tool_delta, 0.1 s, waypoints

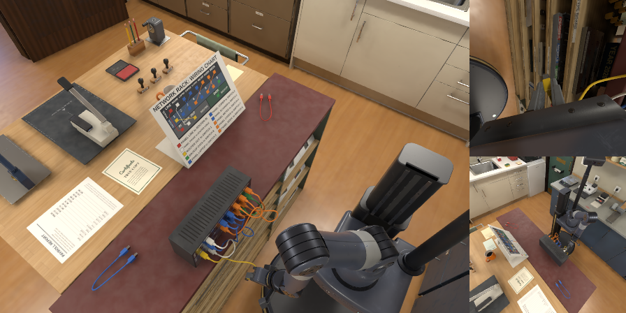R 67 1212 319, -53 80 29, -79 -59 16, 15. Base. Camera 2005, 0 82 58, 100 0 0

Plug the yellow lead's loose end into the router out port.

R495514483495499533485 B500500500
